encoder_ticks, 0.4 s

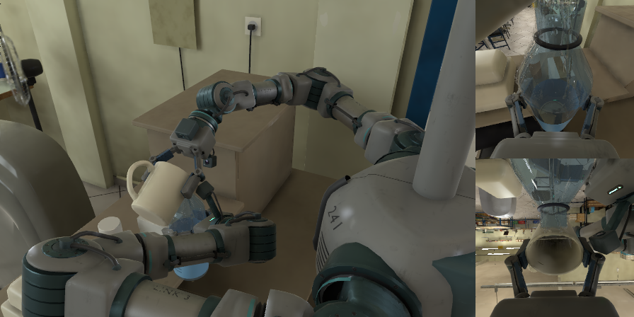R joints 96 42 -82 113 -55 41 -30, 416 44 486, -3 88 -46, -100 -4 -1, 78. L joints 95 17 -111 138 14 -102 111, 432 -8 350, 92 -18 -35, -20 -98 -2, 76. Torso joints 455. Base. Camera 0 490 901, 43 -74 -51, -87 -50 -1
3142,2520,1112,3339,1420,2514,1705,78,3131,2244,789,3613,2209,885,3317,76,455,0,0,2048

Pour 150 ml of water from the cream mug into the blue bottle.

3120,2532,1125,3346,1428,2498,1686,68,3131,2249,792,3616,2207,887,3321,66,455,0,0,2048
